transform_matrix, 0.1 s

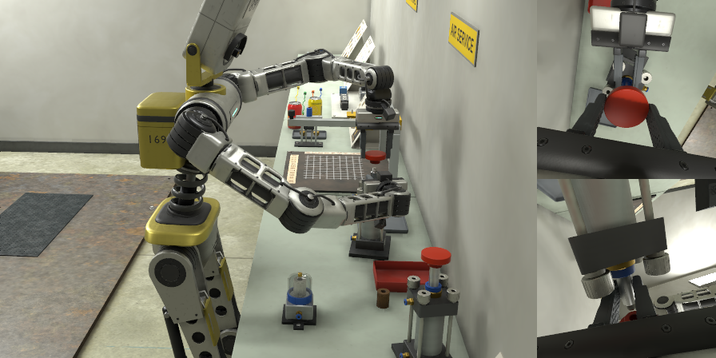R 481 114 213, -24 97 -6, -97 -24 0, 19. L 480 114 286, 0 0 -100, -100 -9 0, 56. Base. Camera 388 -1694 865, -10 93 -34, 99 11 0
right matrix: 0.017 -0.972 -0.235 0.481 -0.062 -0.236 0.970 0.114 -0.998 -0.002 -0.065 0.213; gripper: 0.019
left matrix: 0.085 -0.996 0.000 0.480 -0.996 -0.085 -0.001 0.114 0.001 0.000 -1.000 0.286; gripper: 0.056
base: 0.000 0.000 0.000

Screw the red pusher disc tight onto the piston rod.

right matrix: 0.017 -0.972 -0.235 0.481 -0.064 -0.235 0.970 0.114 -0.998 -0.001 -0.066 0.213; gripper: 0.000
left matrix: 0.084 -0.996 0.000 0.480 -0.996 -0.084 -0.002 0.114 0.001 0.001 -1.000 0.284; gripper: 0.047
